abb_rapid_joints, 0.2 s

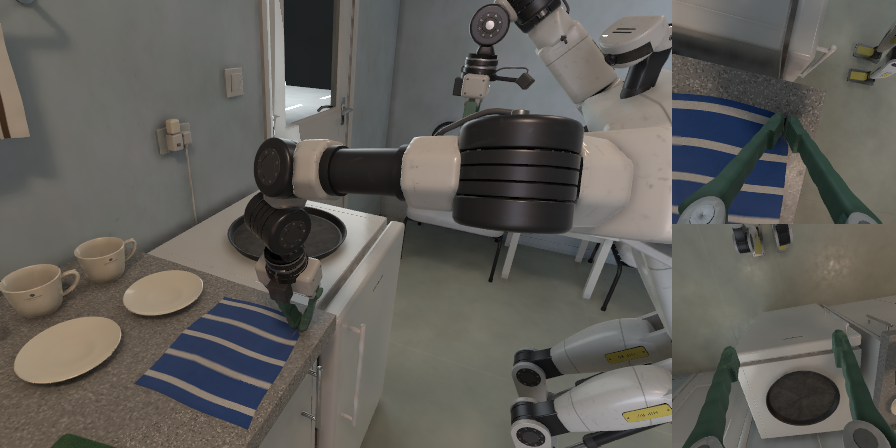R joints 166 -5 -91 91 -84 43 -172, 428 57 1180, 0 0 -100, 0 100 0, 124. L joints 142 52 -124 77 -67 31 30, 625 461 926, 2 -30 -95, -100 -6 0, 2. Torso joints 385. Camera 352 959 1412, 35 -82 -45, -91 -41 4
T_ROB_R: MoveAbsJ [165.6,-4.7,-91.2,90.6,-83.6,43.3,-172.4], vmax, fine, tool0;
T_ROB_R: g_MoveTo 124.0;
T_ROB_L: MoveAbsJ [141.9,52.1,-123.6,76.5,-66.8,31.1,30.0], vmax, fine, tool0;
T_ROB_L: g_MoveTo 1.5;
Set_torso [384.8];

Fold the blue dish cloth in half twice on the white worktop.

T_ROB_L: MoveAbsJ [142.7,51.9,-123.6,75.9,-67.9,31.8,29.4], vmax, fine, tool0;
T_ROB_L: g_MoveTo 5.5;
